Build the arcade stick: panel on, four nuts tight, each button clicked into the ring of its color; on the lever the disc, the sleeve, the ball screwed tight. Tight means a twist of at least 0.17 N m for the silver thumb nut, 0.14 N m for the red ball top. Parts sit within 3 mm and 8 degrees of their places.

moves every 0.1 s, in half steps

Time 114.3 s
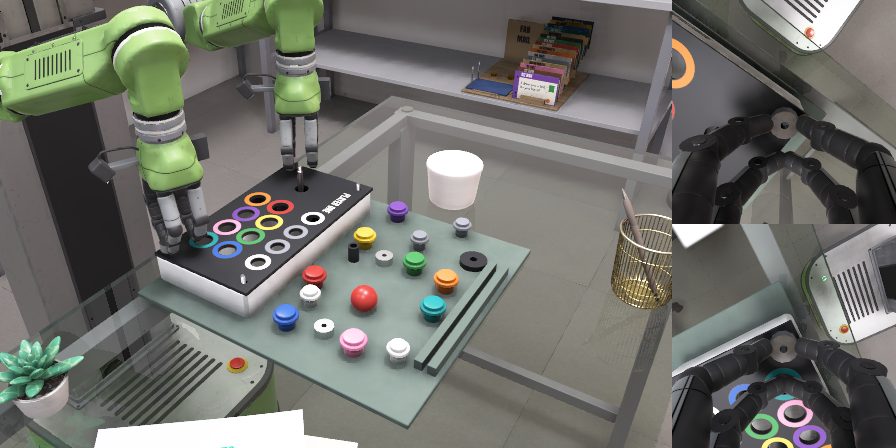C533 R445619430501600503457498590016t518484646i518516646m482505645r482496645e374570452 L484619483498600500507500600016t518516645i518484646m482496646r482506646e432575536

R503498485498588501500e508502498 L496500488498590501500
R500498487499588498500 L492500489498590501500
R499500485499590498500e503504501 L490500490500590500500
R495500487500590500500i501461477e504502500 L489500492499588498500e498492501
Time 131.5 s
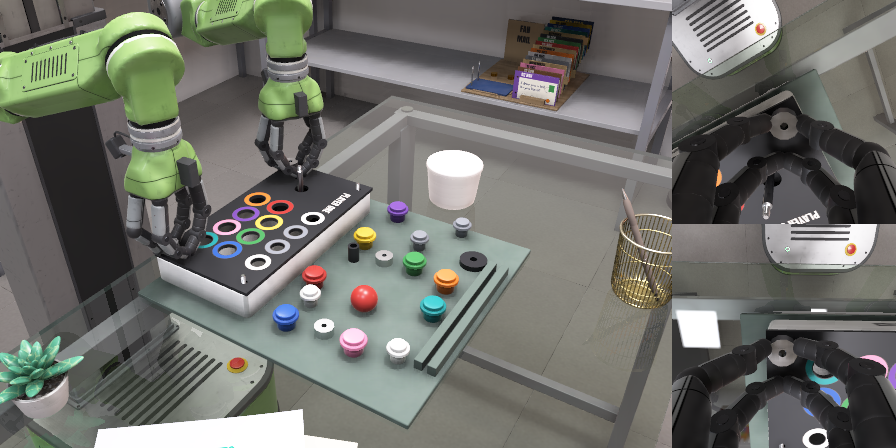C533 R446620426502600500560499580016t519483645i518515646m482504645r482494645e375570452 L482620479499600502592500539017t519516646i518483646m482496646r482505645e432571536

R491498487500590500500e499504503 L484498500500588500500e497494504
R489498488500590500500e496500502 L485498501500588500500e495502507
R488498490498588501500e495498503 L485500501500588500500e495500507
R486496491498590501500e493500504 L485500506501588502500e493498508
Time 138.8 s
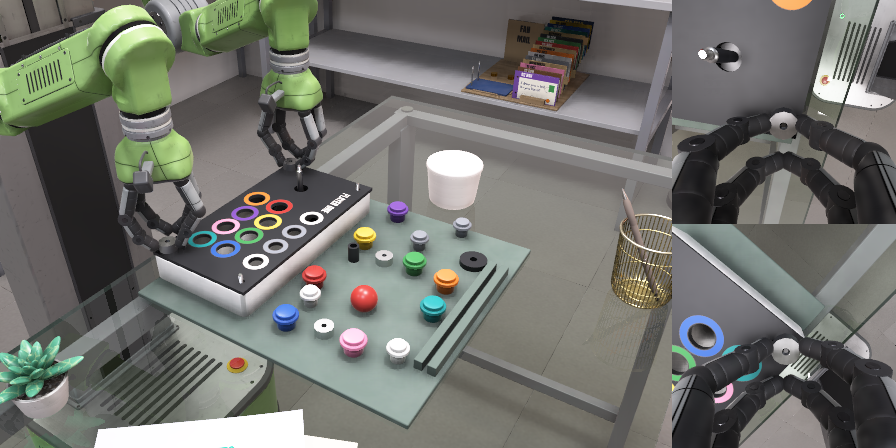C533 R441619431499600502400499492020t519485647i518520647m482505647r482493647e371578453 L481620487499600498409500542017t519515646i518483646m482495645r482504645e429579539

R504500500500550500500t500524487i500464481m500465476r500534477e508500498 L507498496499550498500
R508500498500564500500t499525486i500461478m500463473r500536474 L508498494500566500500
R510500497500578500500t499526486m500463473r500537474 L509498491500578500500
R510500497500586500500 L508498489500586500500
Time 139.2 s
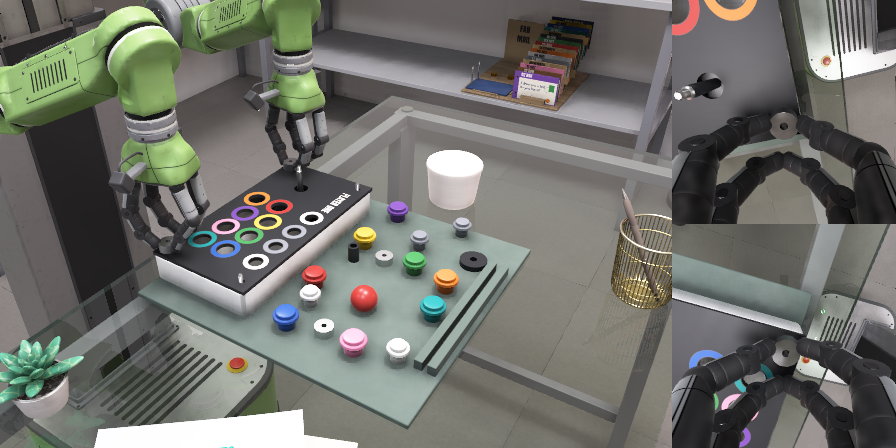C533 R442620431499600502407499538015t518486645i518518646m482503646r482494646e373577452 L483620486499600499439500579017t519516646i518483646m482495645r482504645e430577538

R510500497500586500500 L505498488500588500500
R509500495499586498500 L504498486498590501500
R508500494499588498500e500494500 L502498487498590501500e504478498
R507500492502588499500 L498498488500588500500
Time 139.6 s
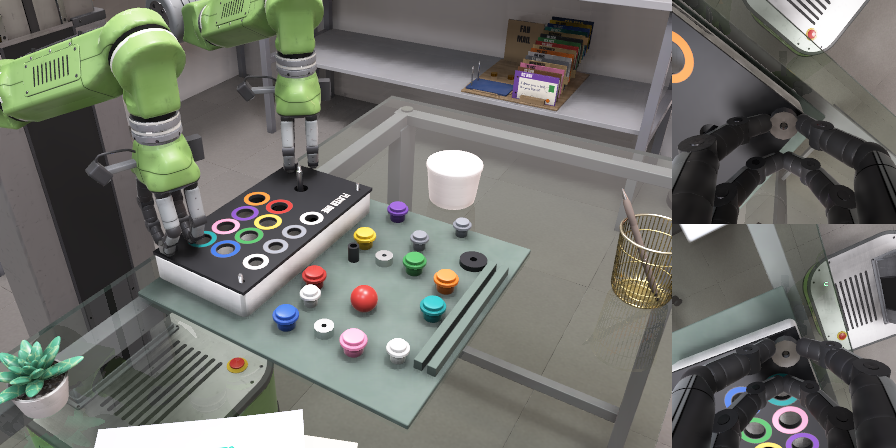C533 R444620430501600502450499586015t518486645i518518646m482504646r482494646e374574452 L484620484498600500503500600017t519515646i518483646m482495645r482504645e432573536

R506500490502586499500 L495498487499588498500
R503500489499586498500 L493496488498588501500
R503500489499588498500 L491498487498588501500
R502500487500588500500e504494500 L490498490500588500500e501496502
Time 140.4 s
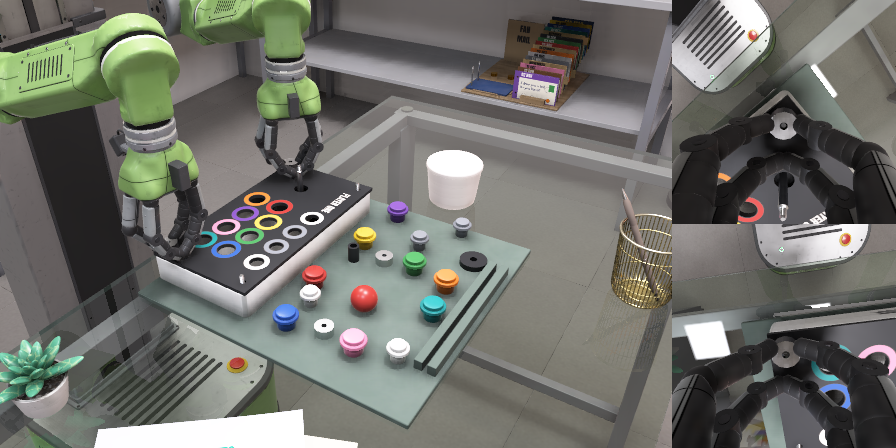C533 R445620426502600500571499571010t518489645i518515645m482503646r482495645e374570453 L481620478499600502598501519013t519514645i518485645m482496645r482504645e432571537

R490500494500588500500i499466481m500464473e493500504 L483500502500588500500e494498510
R490500494497586499500e493500504 L485500506500588500500e493500508
R488500495498586501500e491498505 L486500508500588500500e494502510
R487500498500588500500e491500505 L487500509500588500500e494504510
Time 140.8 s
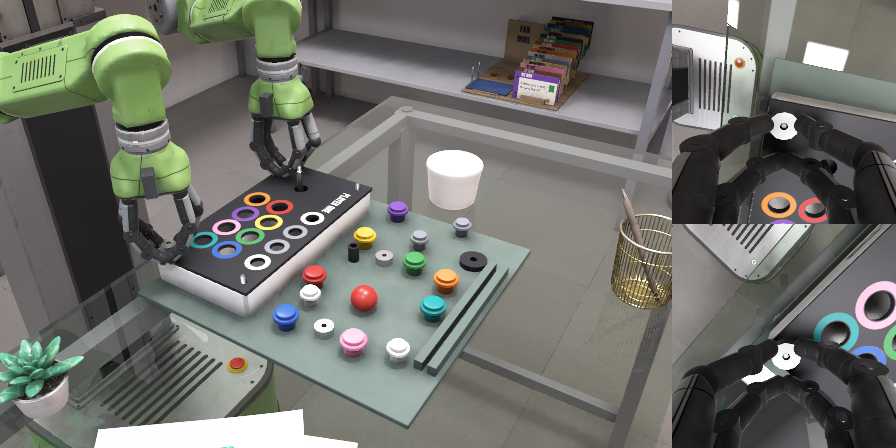C533 R443620425501600498599499513012t518488645i518516645m482504646r482494646e373570454 L478620479500600501588500453015t519515646i518484645m482496645r482505645e431571539

R486500499500588500500e491504505 L490500510502590499500e494500510
R486500499498588501500e491508505 L491500514502590499500e493504508
R487500500499588503500i499464479e491506505 L494500514502588499500e493504508
R485500501499588503500e491506505 L497500515500588500500e493504508
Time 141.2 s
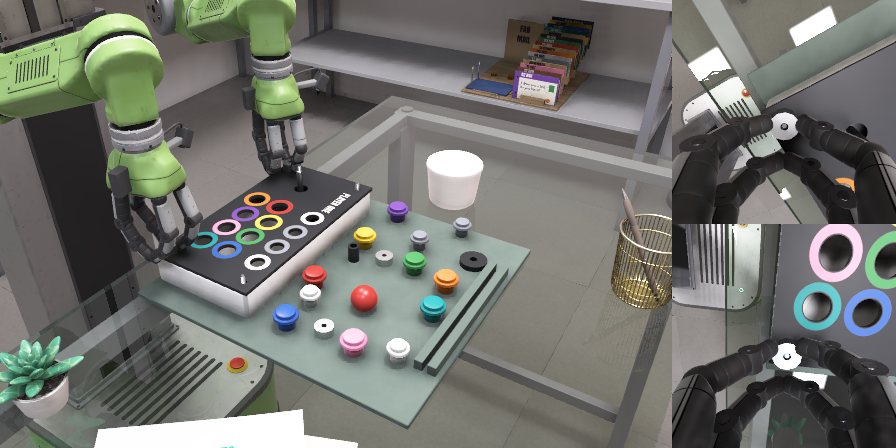C533 R442620425500600498586499449013t518488645i518517646m482504646r482494646e371571455 L475620481502600501539500408016t518516646i518484645m482496645r482505645e429572541

R485502501498586501500e491506505 L500500516500588500500e492504506
R484502504498586501500e489504506 L500500518502588499500e494506506
R485500506501588502500e490502503 L502500517502588499500e493504504
R486500508501588502500e492504502 L506500515502588499500e495498503
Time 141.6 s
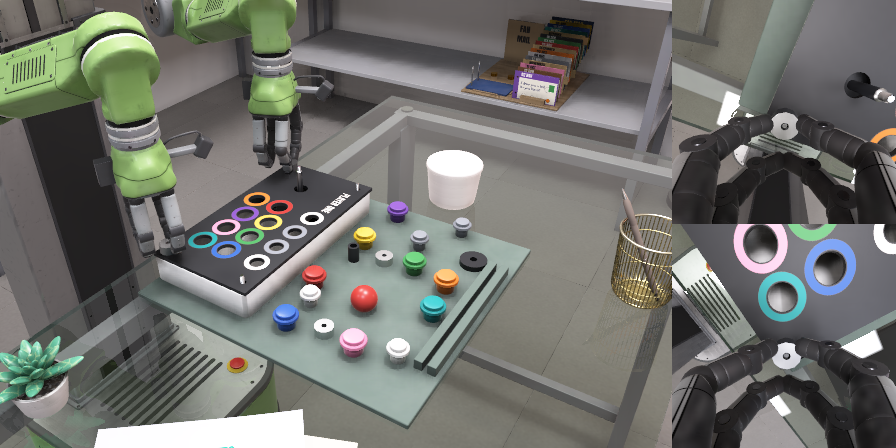C533 R440620425499600498537499407013t519488645i518517646m482504646r482494646e369572455 L475620484501600500472500404016t518516646i518484645m482496645r482505645e427573543

R490502510499586503500e492502502 L508500516502588499500e496500500
R492502511499586503500e495500498 L509500513502588499500e496494500
R495502512501588502500e495494498 L511500512500588500500e496486500
R499500512500588500500e495486498 L509500509500568500500e497488499
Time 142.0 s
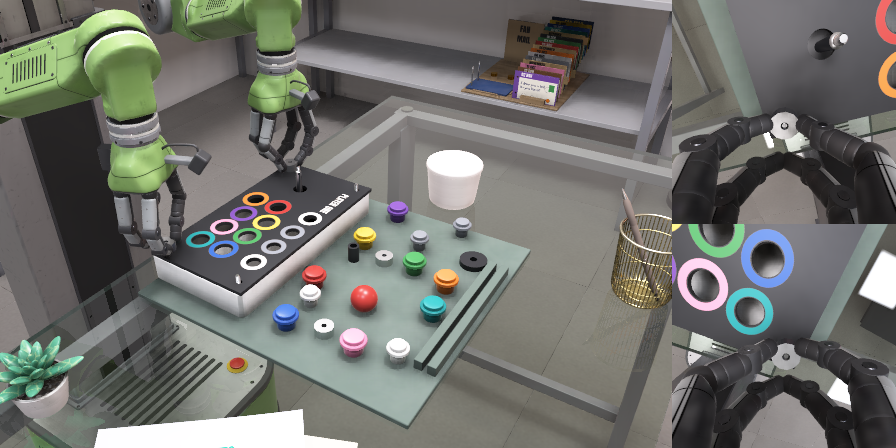C533 R439620427498600500472499404012t519488645i518516645m482504646r482494646e368572455 L476620486501600499418500443016t519516646i518484645m482496645r482505645e426571543

R501500511500588500500e496482497 L505500504499532498500
R500500509500568500500t500512494i499480491m500479488r500520489e497488499 L502500504t500485494i500519492m500519490r500481490
R498500505500532500500t501500500i500499500m500499500r500501500 Lt500501500i500501500m500501500r500499500
Rt500499500i500501500m500501500r500499500 Lt500501500i500499500m500499500r500501500
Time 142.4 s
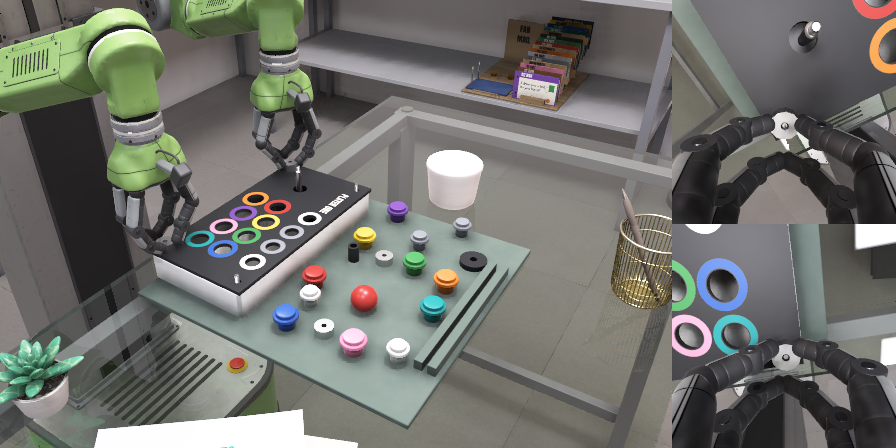C533 R439620429498600501432499427011t519488645i518515645m482504647r482494646e367569455 L477620487501600498411500455015t519516646i518485645m482496645r482505646e426570543

R497500504t500497501i500504501m500503500r500497500 Lt500503500i500497501m500497500r500503500
Rt500497500i500503500m500502499r500497499 Lt500502500i500497500m500497499r500502499
Rt500497500i500503500m500502500r500497500 Lt500503500i500497500m500497500r500503500
Rt500490500i500509500m500513500r500487500 Lt500508500i500491500m500487501r500513500
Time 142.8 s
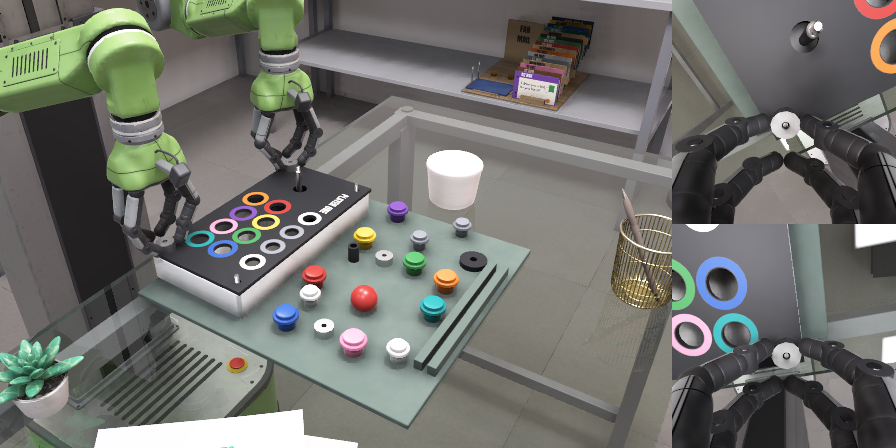C533 R438620429498600501431499427020t519484646i518520646m482507647r482491646e367569455 L477620487501600498411500455023t519520646i518481646m482492645r482508646e426570543

Ri500510500m500516500r500486501 Lt500509500i500493501m500486501r500514501
Rt500494501i500506501 Lt500508500i500496501m500488501r500512501
Rt500500501i500501500 Lt500505500i500501500
R498498496500474500500i500497500 L496498497500476500500i500502500
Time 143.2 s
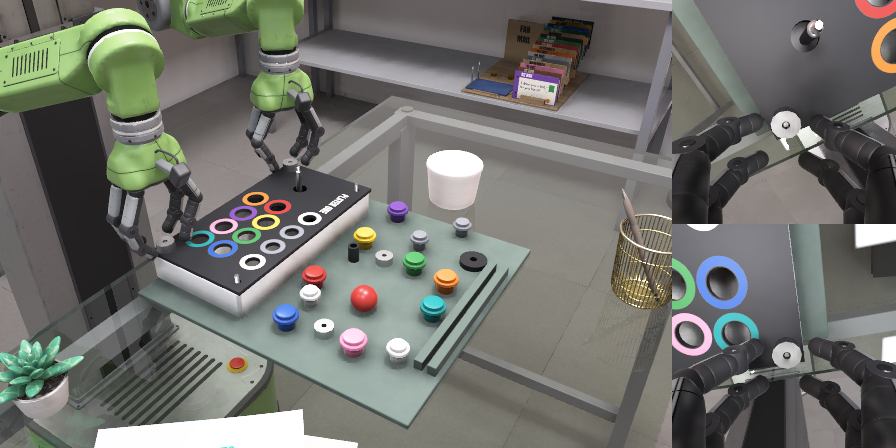C533 R438620429498600501432499427037t519476646i518528647m482522647r482477647e367569455 L477620487501600498411500455038t519529646i518475647m482478646r482522647e426570543

R497498490500428500500t500501500i500496500 L494496492500430500500t500498500
R497498486500396500500i500496500m500501500 L493496488502400499500t500496500m500499500
R499496485500386500500 L495498487500392500500t500495500
R502498487500384500500 L499498485500390500500t500496500
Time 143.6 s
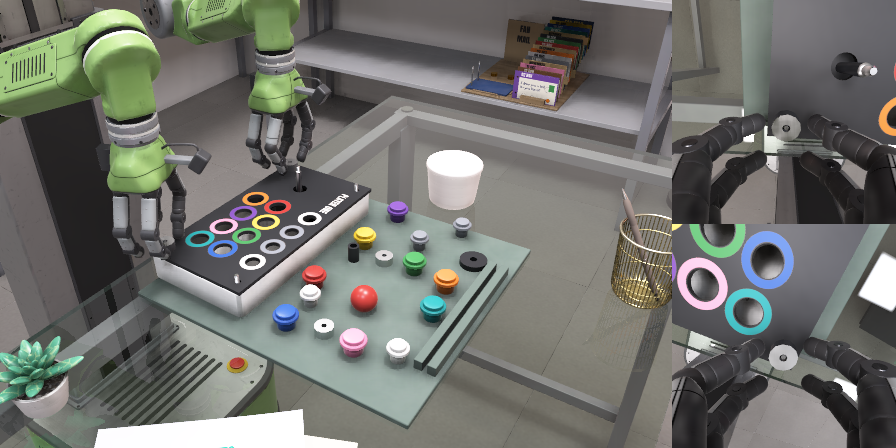C533 R439619426498600499493499400031t519477646i518524646m482523647r482477647e368572455 L476620484502600500457501410034t519526646i518476647m482477647r482523647e428574542

R505498488500384500500 L501498486500390500500
R506500490500384500500 L503498489500390500500
R508498494500384500500 L506498490500390500500
R509498495500384500500 L507498492500390500500
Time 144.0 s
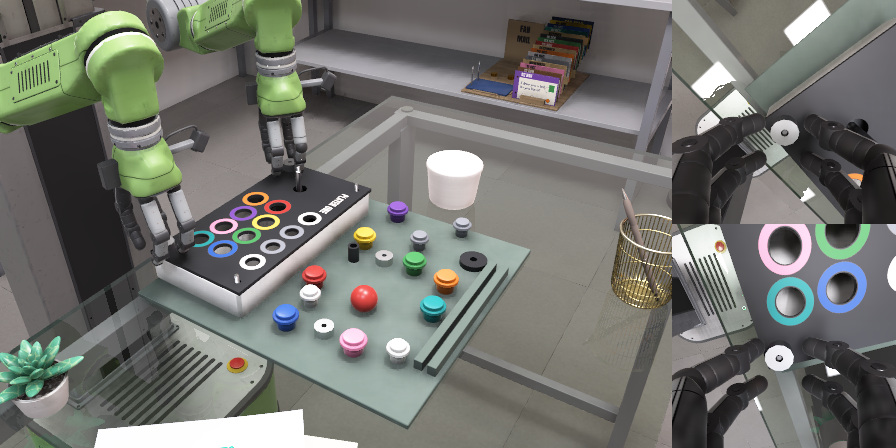C533 R442619425499600498573499432031t519477646i518524646m482524647r482477647e372576454 L477619481502600501539500408031t519524646i518476647m482477647r482523647e430579539

R510500497500386500500 L506498494500390500500e507502492
R508502498498386501500e511508494 L506500494500390500500e503494494
R509500500498384501500e507496496 L507500496500390500500e505498493
R508500502500384500500e507498496 L508500498500390500500e503500494
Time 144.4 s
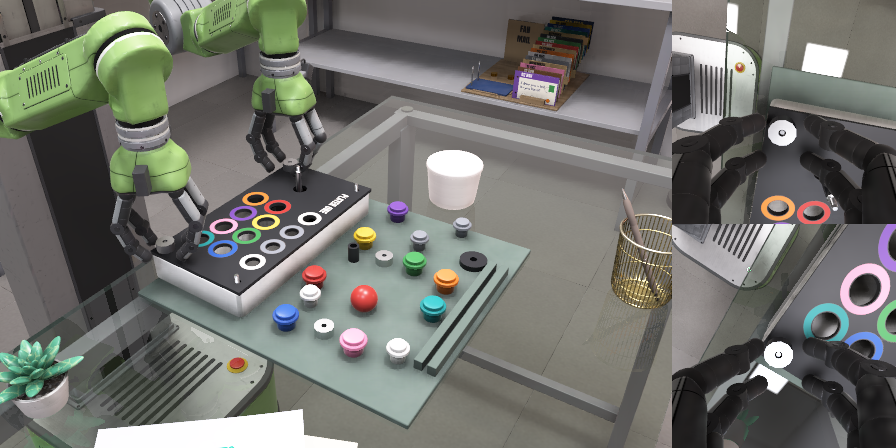C533 R444620426501600497599499513031t519477646i518524646m482524647r482477647e374578453 L479619480500600502595500468031t519524646i518476647m482477647r482523647e432579537

R508498502502384499500 L507500501500390500500e503494496
R506498506500386500500e504502498 L508500502500390500500e501496497
R505498509500386500500e499492498 L507500505500390500500e501502497
R506500511500384500500e499494498 L508500507500390500500e499504498
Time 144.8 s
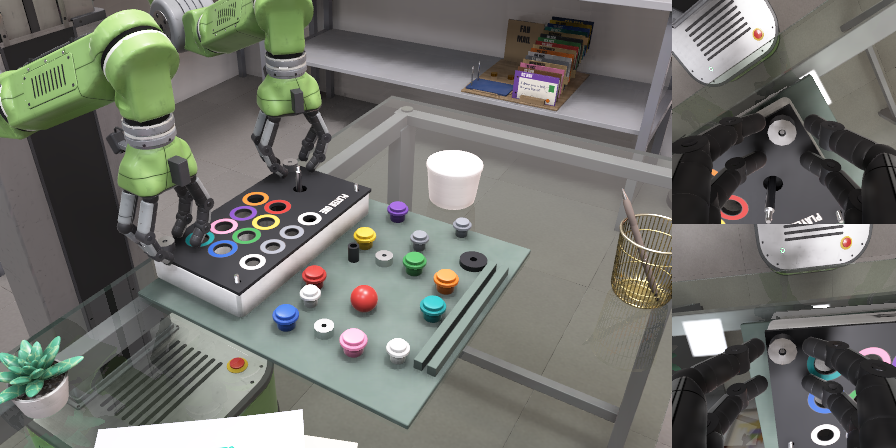C533 R444619428502600500553499585031t519477646i518524646m482524647r482477647e375578452 L481619481499600502587500549031t519524646i518476647m482477647r482523647e432579536

R505500509500384500500e502502499 L506500508500390500500e498500501
R506498511500384500500e502502499 L506500508500390500500e498500501
R502498512500384500500e497500499 L506500508500390500500e498500501
R499500514500386500500e492500502 L505498509500390500500e496500502
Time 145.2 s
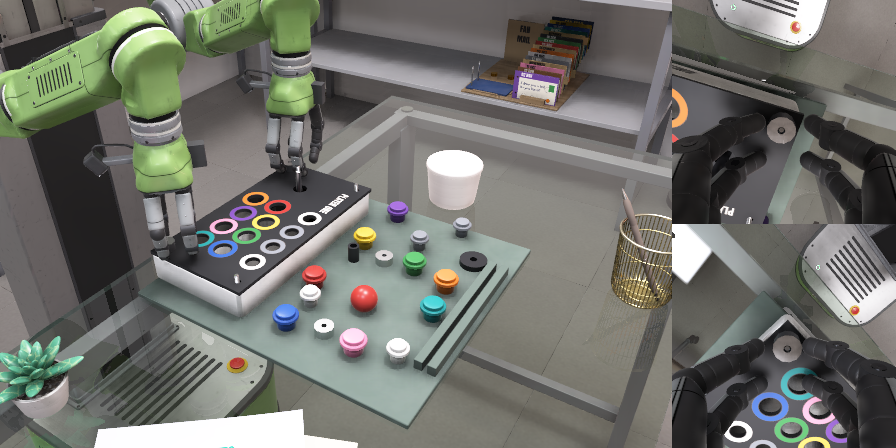C533 R444619430501600502468499595031t519477646i518524646m482524647r482477647e375578452 L483620483498600500521501598031t519524646i518476647m482477647r482523647e432579536

R494502514500386500500e490502503 L504498512500390500500e496500505
R490502515500384500500e488502502 L501500515500390500500e492500506
R489500513500384500500e486502503 L497502515500390500500e490504507
R490500507502410499500e488502504 L492500515502390499500e490502510
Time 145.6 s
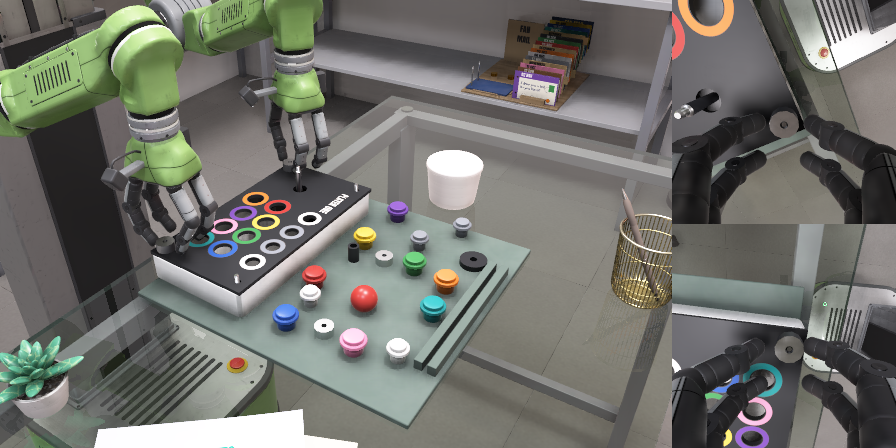C533 R442620432499600502407499536032t519477646i518524647m482524647r482477647e373579452 L483620486499600498442500581031t519524646i518476647m482477647r482523647e431579537

R495500503502458499500e496500502 L490500515502390499500e490508510
R498498501500490500500 L490500510500416500500e491510509
L496500505500460500500
R500500500t500505500i500499500m500495500r500506500 L498500501t500496500i500505500m500505500r500495500
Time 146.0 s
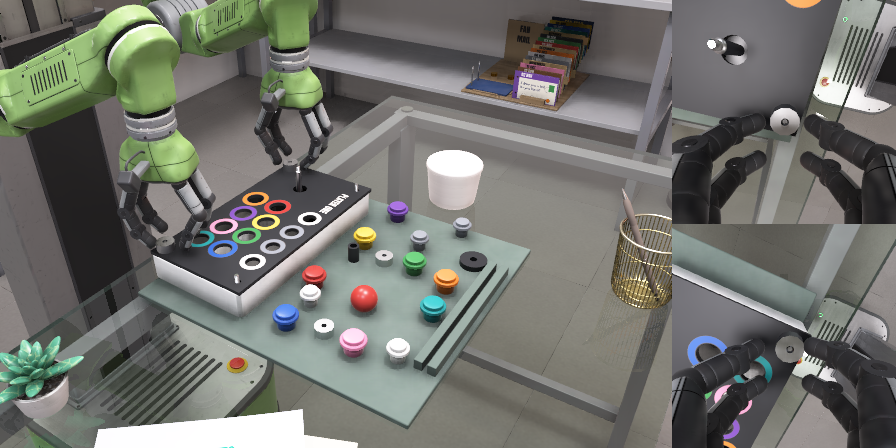C533 R441620432499600503402499517032t519477646i518525647m482524647r482477647e372579452 L481620488500600498406500534031t519524646i518476647m482477647r482523647e429580539

Ri500499500
Rt500505500i500499500m500495500r500506500 Lt500496500i500505500m500505500r500495500
Rt500505500i500499500m500495500r500506500 Lt500496500i500505500m500505500r500495500
Rt500505500i500499500m500495500r500506500 Lt500496500i500505500m500505500r500495500
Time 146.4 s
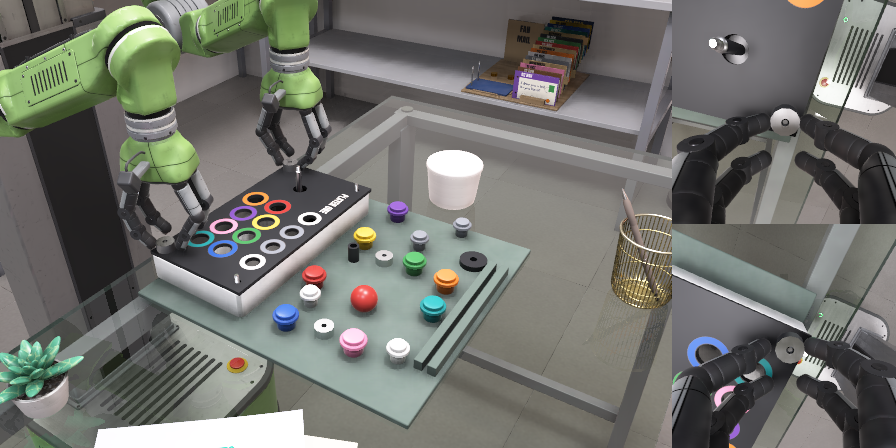C533 R441620432499600503402499518026t519483646i518525647m482518647r482483647e372579453 L481620488500600499406500534022t519519646i518482647m482482647r482517647e429580539

Rt500505500m500495500r500506500 Lt500501500i500501500m500505500r500495500
Rt500505500m500495500r500506500 Lm500505500r500494500
Rt500505500m500495500r500506500 Lm500505500r500494500
Rt500499500m500495500r500506500 Lm500505500r500494500
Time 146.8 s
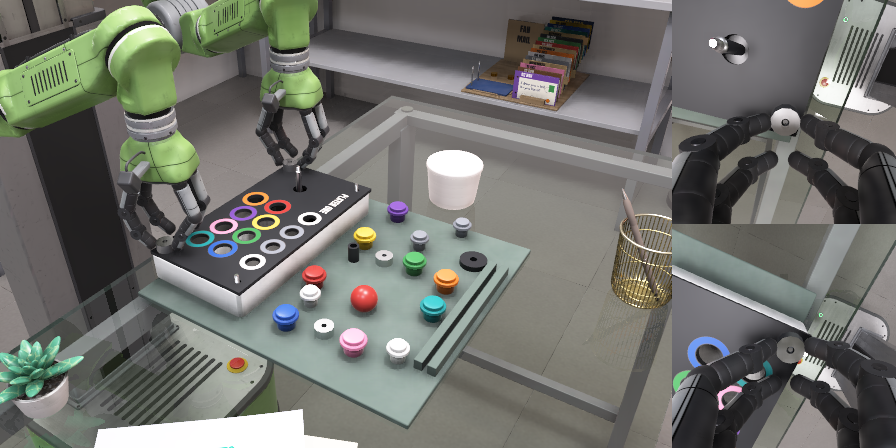C533 R441620432499600503402499518021t519488647i518525647m482512647r482490647e372579452 L481620488500600499406500534022t519520646i518482647m482488647r482511647e429580539

Rt500499500m500495500r500506500 Lm500505500r500494500
Ri500499500m500494500 Lm500505500r500495500
Rt500501499m500497499r500502499 Lm500505500
Rt500511495i500484494m500485492r500515491 Lt500490497i500516494m500514493r500486492
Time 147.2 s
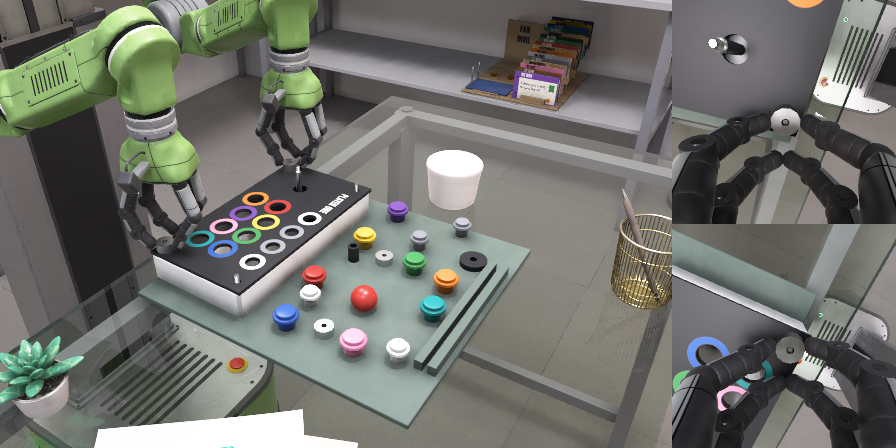C533 R441620432499600503402499518022t519487647i518525647m482508647r482494648e372579453 L481620488500600499406500534022t519520646i518482647m482492647r482506648e429580539

Rt500521489i500469487m500472482r500529481 Lt500480492i500530486m500527483r500472482
Rt500527484i500460479m500464474r500537472 Lt500473486i500539476m500535473r500463472
R500498500500506500500t500526485i500461480m500465475r500536473 L500498500500506500500t500474487i500537477m500534475r500465474
R502498499500516500500 L501498497500516500500t500474487i500538477m500535475r500464474
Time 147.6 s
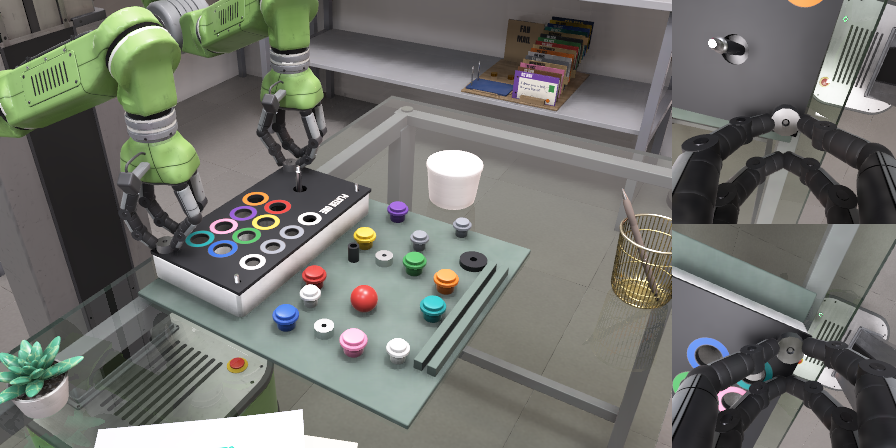C533 R442620432499600503402498519017t519490645i518522646m482506645r482497646e372579452 L481620488500600499407500536016t519517646i518485646m482495645r482504646e429580539

R504498498499532498500m500466476r500535474 L503498496499532498500
R505498497499550498500 L506498494497550499500
R506498494500564500500 L507498492500566500500
R507498492500576500500 L506498490500578500500
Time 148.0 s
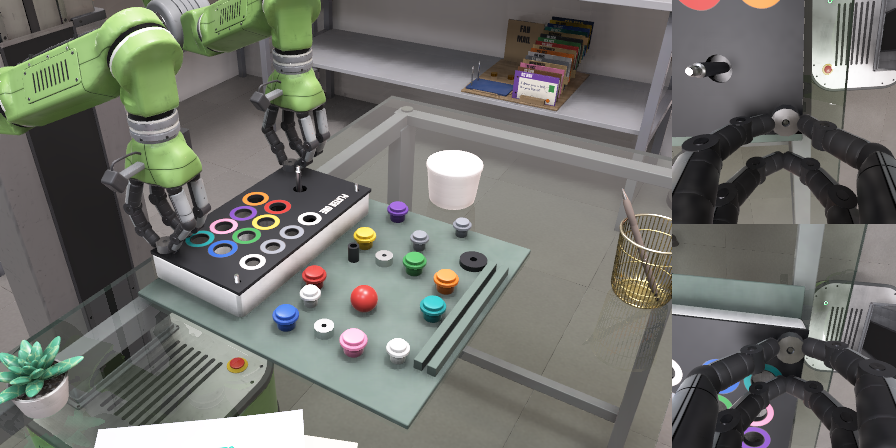C533 R443620431500600503415499552017t519490645i518522646m482506645r482497646e373577452 L483620487499600499425500566016t519517646i518485646m482495645r482504646e430579538

R506498490500584500500 L505498488500588500500
R505498488500586500500 L503500485500590500500
R503498489500586500500 L500500484500590500500
R502498490499584498500 L499498485498590501500e504480498
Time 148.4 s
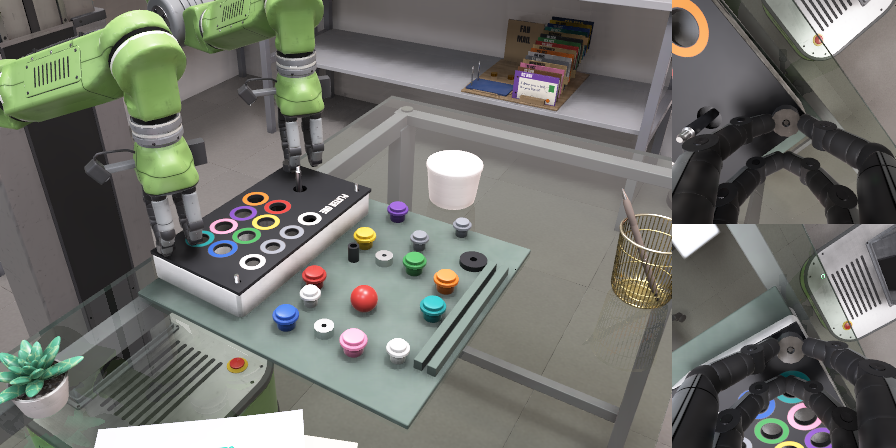C533 R444620429501600502464498593016t519490645i518522646m482506645r482497646e374573452 L484620484499600500483500599016t519518646i518485646m482495645r482504646e432576536

R501498488497584499500 L496498484498590501500
R499500489500586500500e503496501 L492500486500590500500
R496498488500586500500 L490498490500590500500
R494498489500586500500e499502503 L488500490500590500500
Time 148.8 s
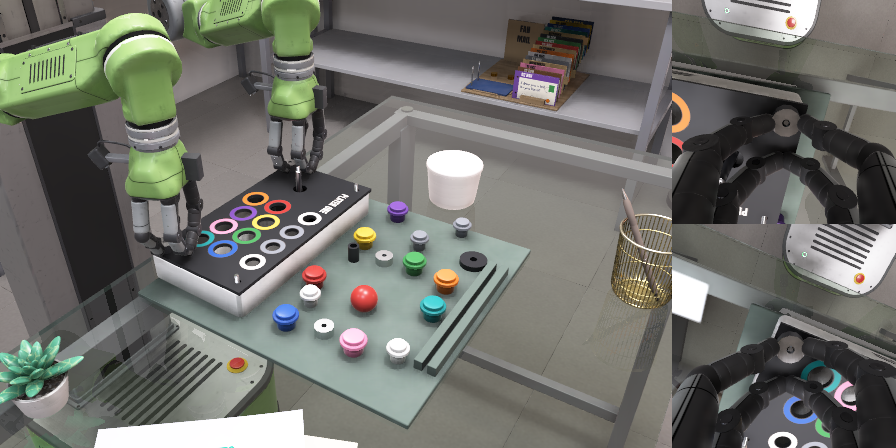C533 R445620427502600501528499596016t519490645i518522646m482506645r482497646e374570453 L484620480499600501549500587016t519518646i518485646m482495645r482504646e433572536

R492498493499586498500e496502502 L486500491498590501500e497494504
R492498493499586498500e495502503 L485500492500590500500e499502503
R491498496500586500500e495498503 L484500495500590500500e499506503
R489498497500586500500 L483500498501590502500
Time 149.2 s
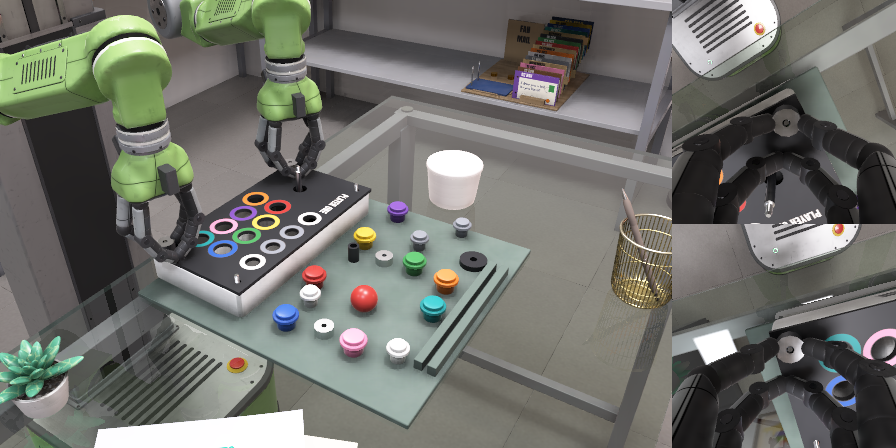C533 R443620425502600499580499559016t519489646i518522646m482506645r482497646e373571454 L481620478499600501593500536016t519518646i518485646m482495645r482504646e432572536

R490500498500586500500e493504504 L485502501501590502500
R489500501500586500500e493510504 L484502504500590500500e492496511
R490500503500586500500e493506504 L486500508500590500500e492502511
R489500506500586500500e491508505 L487502509500590500500e490504512
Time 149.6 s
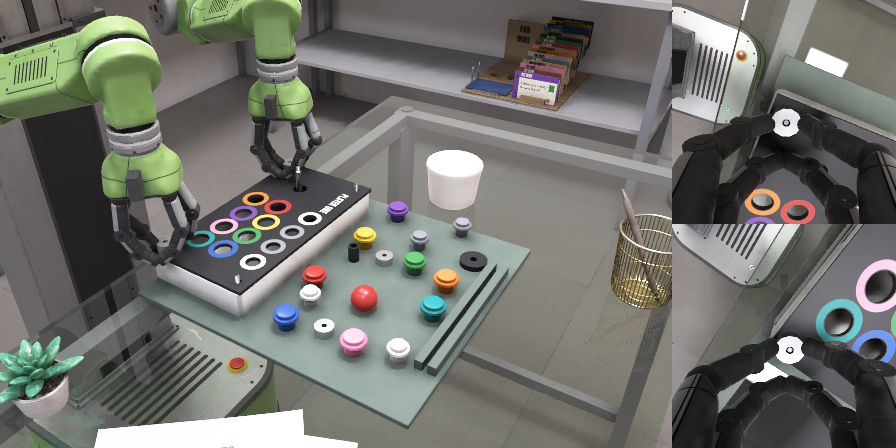C533 R441620424501600498600499498016t519489646i518522646m482506645r482497646e371571455 L478620478500600502595500468016t519518646i518485646m482495645r482504646e431571538

R490500507500586500500e490504503 L489502513500588500500e490500512
R491500509500584500500i501466482r500534475e490504503 L490500515500588500500i500533480m500533476e490504512
R492500511500584500500e490506503 L492500515500590500500e492508511
R493500513500586500500e492504502 L494500514500590500500e493502508
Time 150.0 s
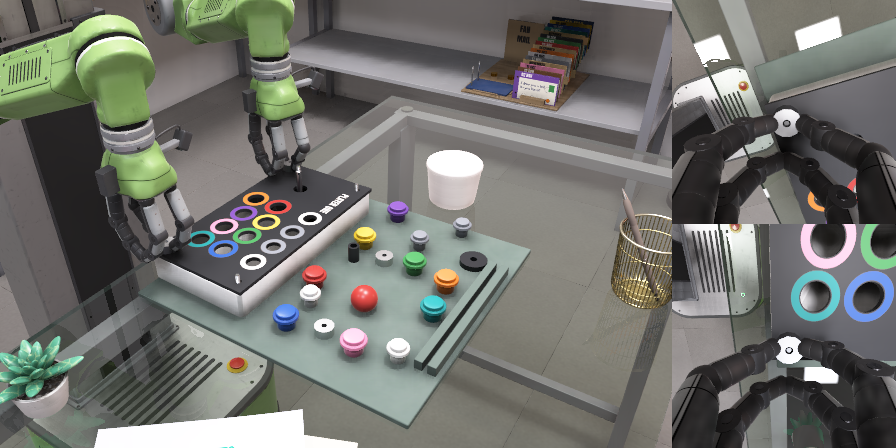C533 R439620425500600498578499438013t519491645i518519645m482505645r482497645e368572456 L475620480501600501554500416013t519516645i518487645m482496645r482504646e429572541

R496500509500568500500e496504500 L497500511501570502500e494500506
R500500504500532500500 L498500505500534500500
L501500502500508500500
hold
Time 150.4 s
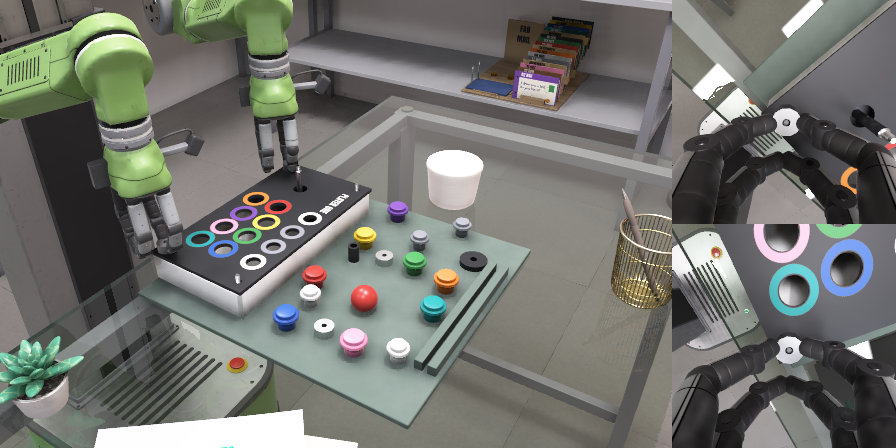C533 R438620426499600498556499417014t519490645i518520645m482506645r482497646e368573456 L474620482501600501525500403015t520517645i518486645m482495645r482504646e428572542

hold
R499500503501522502500e502502499 L500502504500524500500t498474487i501536479e498504501
R499500507501546502500e499508498 L500502509500548500500e496510502
R499500507500554500500e497510499 L500500509500556500500
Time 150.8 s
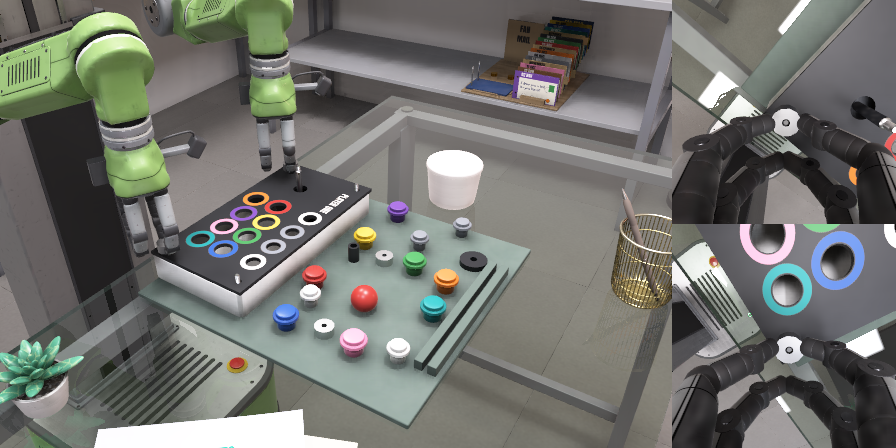C533 R438620426498600498541499409016t519489646i518521646m482506645r482497646e368573456 L474620482502600500508500400016t519518646i518485646m482495645r482504646e428573542

R498502505500552500500 L502500508500552500500i501537478
R499502503498532501500 L502502504500532500500
L501502502500512500500
R499502498500502500500
